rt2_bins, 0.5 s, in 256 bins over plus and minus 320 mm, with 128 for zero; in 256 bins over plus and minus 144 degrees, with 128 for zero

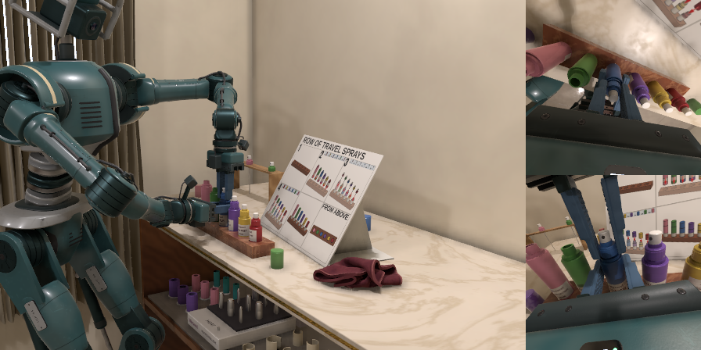R 393 171 84, 55 83 -8, 83 -55 1, 31. L 391 169 119, 0 -4 -100, 85 -52 2, 22. Base. Camera 956 -1338 497, -28 94 -20, 96 29 0

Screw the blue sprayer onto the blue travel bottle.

0 128 128 128 128 128 128 255 128 127 128 129 127 74 255 128 128 128
